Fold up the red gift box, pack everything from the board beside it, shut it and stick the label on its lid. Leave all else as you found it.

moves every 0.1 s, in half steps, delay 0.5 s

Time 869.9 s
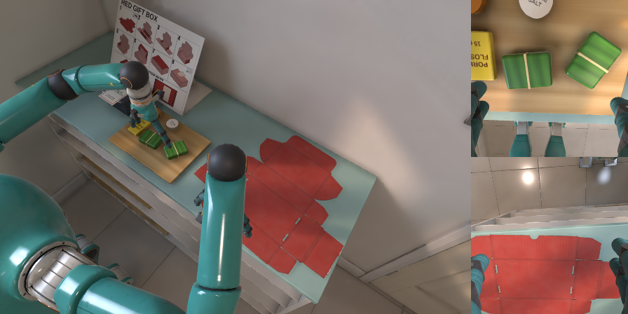C556 R501664316500600500419500558126t500425646i512574647m488574647e492638249 L440682393500600500581500442126t500575645i512426647m488426647e376655414

hold
R500496500 L500496500
R500484500e497482497 L500482500e496476499
R498468499e494462494 L500466500e492454498
R498454499501500498500e490446492 L498454499501500498500e490442497
R499446497e485434493 L498446499e492438493
R500448500e484430493 L500446500e494438492
R500450500502500501500e482430490 L500450500502500501500e494442492
R501458498e482432490 L501458498e494446492
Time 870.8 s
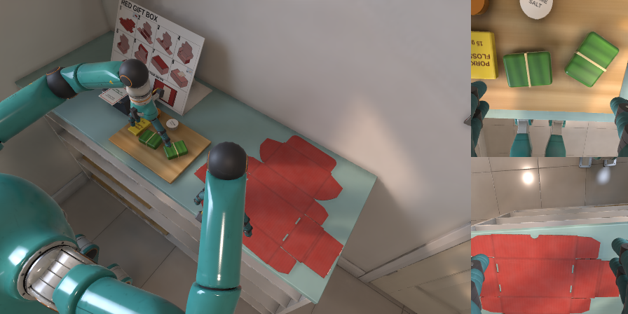C556 R501661316500600500419500558126t500425646i512574647m488574647e492637249 L440679393500600500581500442126t500575645i512426647m488426647e376653414

R500454500e478428491 L501456498e492446491
R500458500e477426493 L500458500e492448491
R498458499e473422491 L500458500501500498500e490448491
R500458500e469416492 L500458500e490446491
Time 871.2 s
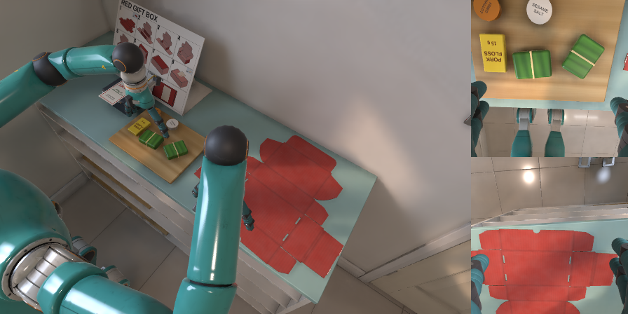C556 R501650315501600500419500558126t500425646i512574647m488574647e489623248 L440668393501600501581500442126t500575645i512426647m488426647e374639413

R500462500e468414496 L500462500500500500500e491448489
R500468500e465412499 L500470500e492452487
R501480503500500500500e465414503 L502482501497500501500e490458486
R503496503e476442509 L501500503e494478492
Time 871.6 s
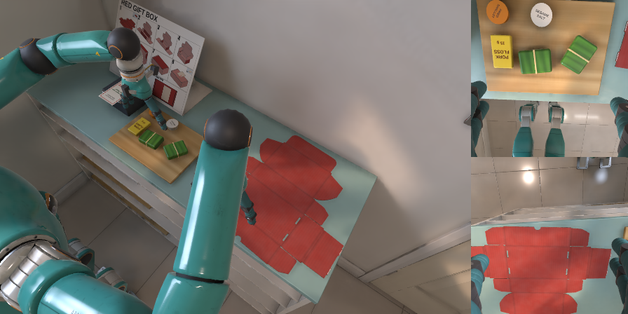C556 R501640315500600501419500558126t500425646i512574647m488574647e484607246 L440658393500600501581501442126t500575645i512426647m488426647e373628411

R503504503500500500500
L499506502
R500494500500500500500
L498494499500500500500
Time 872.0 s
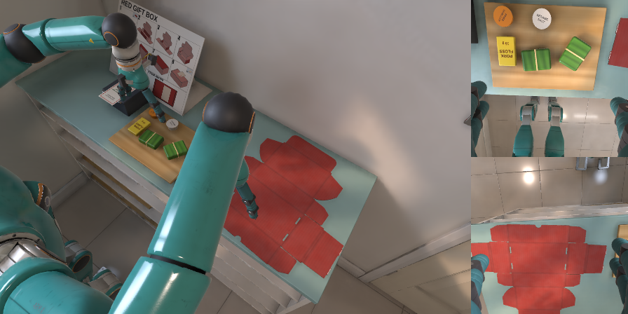C556 R501632315500600501419500558126t500425646i512574647m488574647e477588245 L440650392501600501581500442126t500575645i512426647m488426647e371616408

hold
B500499500
B500496500
L503498499 B500493500
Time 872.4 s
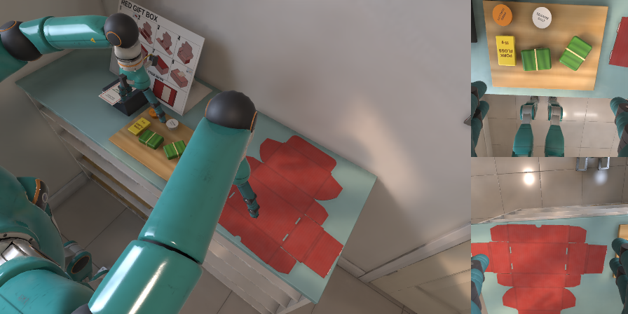C556 R502633316500600500419500558126t500425646i512574647m488574647e474580246 L441652393500600500581500442126t500575645i512426647m488426647e370614407

R503500499 B500490500
B501488500
B501485500
L500500500 B501482500
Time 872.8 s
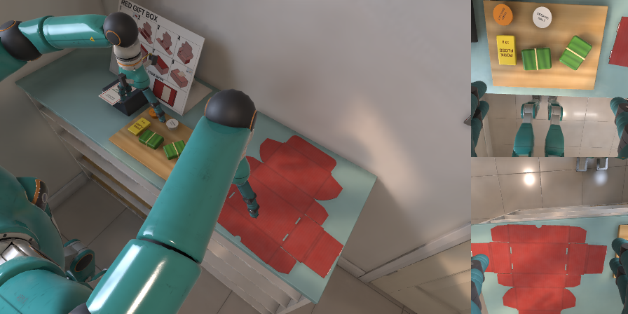C556 R501632316500600500419500558126t500425646i512574647m488574647e474580247 L440651393500600500581500442126t500575645i512426647m488426647e370614407

B501479499
B501476499
B500474500
B500472500
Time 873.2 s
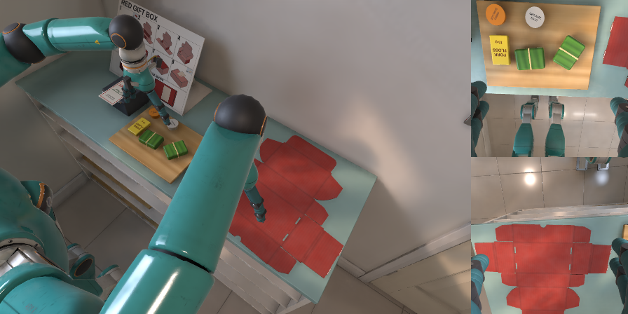C556 R505632313500600500419500558126t500425646i512574647m488574647e477580245 L444651390500600500581500442126t500575645i512426647m488426647e373614404

B501470500
B502468500
B501466499
B501465499
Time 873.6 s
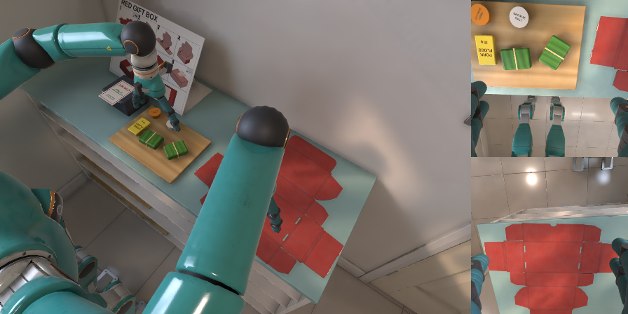C556 R512632308500600500419500558126t500425646i512574647m488574647e484580240 L451651386500600500581500442126t500575645i512426647m488426647e381614400

B501464500
B502463500
B502462499
B501461499
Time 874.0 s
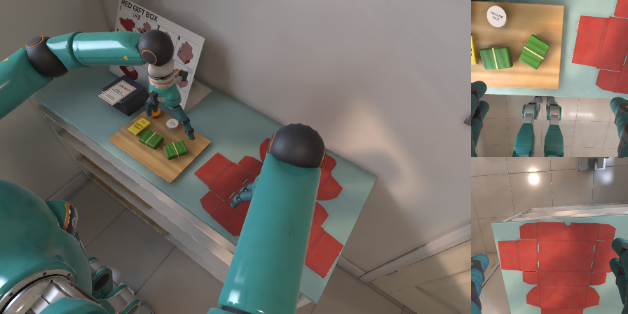C556 R523632301500600500419500558126t500425646i512574647m488574647e495580232 L462651378500600500581500442126t500575645i512426647m488426647e392614392

B501460500
B501460500
B501461499
B501461499
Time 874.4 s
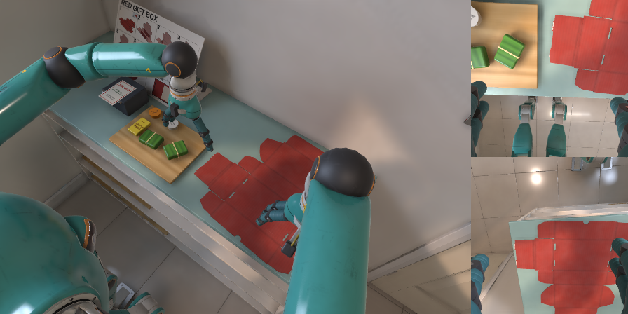C556 R538632291500600500419500558126t500425646i512574647m488574647e508580223 L477651368500600500581500442126t500575645i512426647m488426647e405613384

B502462500
B502463500
B501463500
B501464499
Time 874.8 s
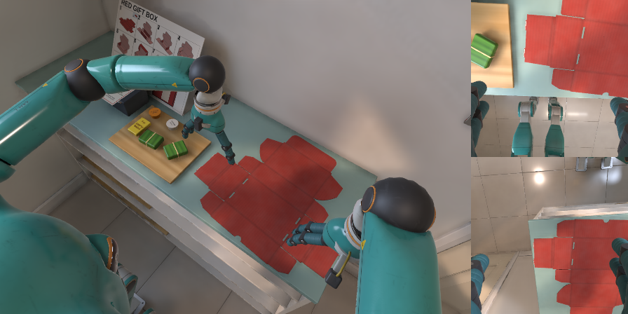C556 R551632282500600500419500558126t500425646i512574647m488574647e522580214 L490651359500600500581500442126t500575645i512426647m488426647e420613374

B501466499
B501468500
B501469500
B501471500
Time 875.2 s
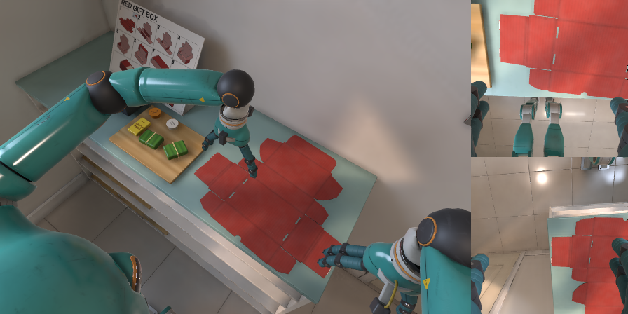C556 R566632272500600500419500559126t500425646i512574647m488574647e536580204 L506651349500600500581500441126t500575645i512426647m488426647e434613365

B501474499
B501476499
B501478500
B501481500
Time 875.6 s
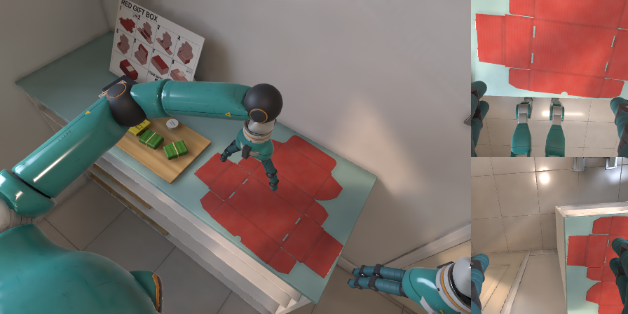C556 R579632263500600500419500559126t500425646i512574647m488574647e549580195 L518651341500600500581500441126t500575645i512426647m488426647e446613356

B501484500
B500487500
B500490500
B500492500
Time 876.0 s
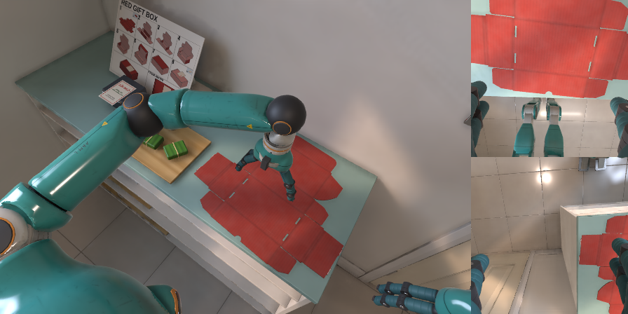C556 R588632257500600500419500559126t500425646i512574647m488574647e558580189 L528651334500600500581500441126t500575645i512426647m488426647e457613350

hold
B500498500
hold
hold
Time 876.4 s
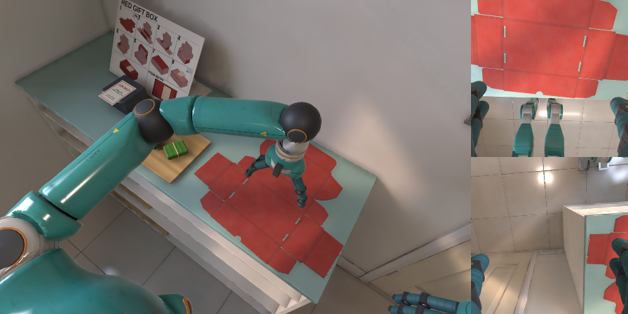C556 R594632253500600500419500559126t500425646i512574647m488574647e565580185 L533651331500600500581500441126t500575645i512426647m488426647e463613346

hold
hold
hold
L501500496496498499500
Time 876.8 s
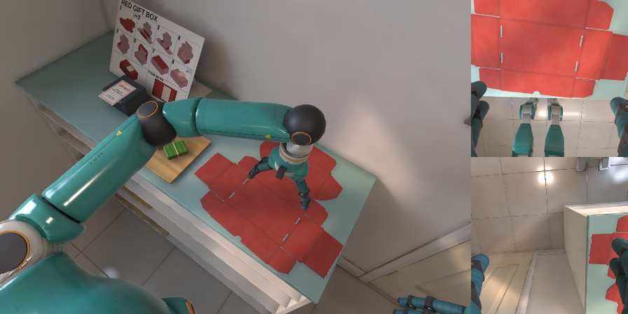C556 R595632252500600500419500559126t500425646i512574647m488574647e566580183 L535651330500600500581500441126t500575645i512426647m488426647e464613344

L502502492493498496500
L504502489491498495500e492496506
L506502483487496494500e487490506
L507500479484494493500e485492508
L506498477480492491500e484498510
L507496473476490490500e484500511
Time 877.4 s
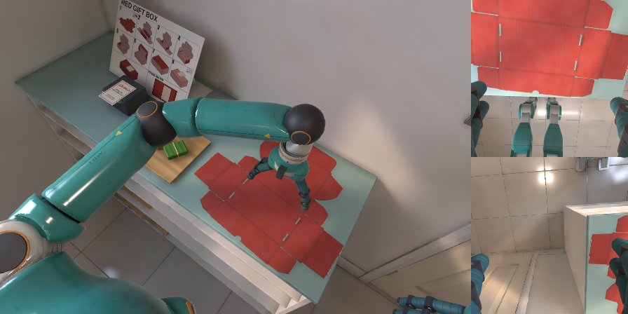C556 R595632252500600500419500559126t500425646i512574647m488574647e566580183 L535651329501600498581499442126t500575645i512426647m488426647e464614344

L508492469470488490500e481498513
L509490465468484489500e479498514
L509484465464482488500e476494515
L510478463459480489500e472496516
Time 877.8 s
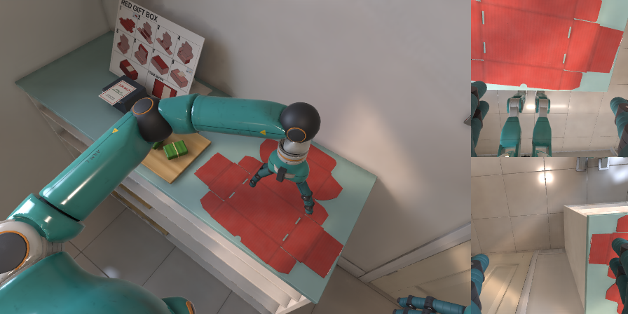C556 R595632252500600500419500559126t500425646i512574647m488574647e566580183 L536651325506599488583488445126t500575645i512426647m488426647e462613346

L512470464457476490500e472500516
L515462467453470491500e467496517
L516456471447468493500e463496517
L517446480445464495500e461496517
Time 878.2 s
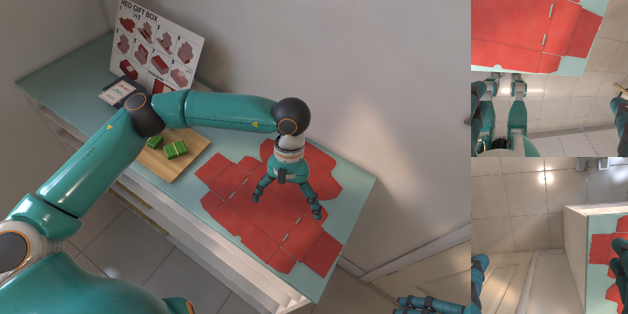C556 R595632252500600500419500559126t500425646i512574647m488574647e566580183 L538649317516593468587471459126t500575645i512426647m488426647e458612348

L520442492442460496500e459496516
L522436505439456499500e457496515
L523434520434452502500e457498515
L526434538431448505500e453496514
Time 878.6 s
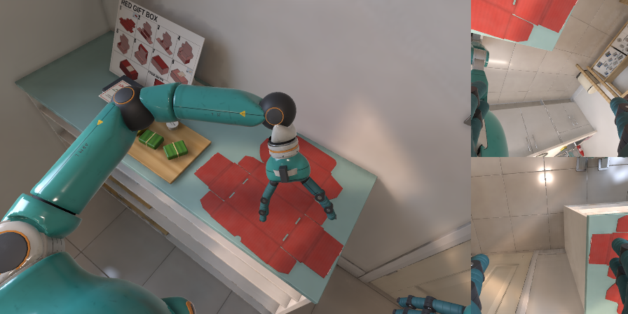C556 R595632252500600500419500559126t500425646i512574647m488574647e566580183 L541643310529579446589457484126t500575645i512426647m488426647e452611352

L525436559429444506500e451496514
L523442579427442510500e452498512
L517456602426438514500e448500510
L509470621424436515500e447496508
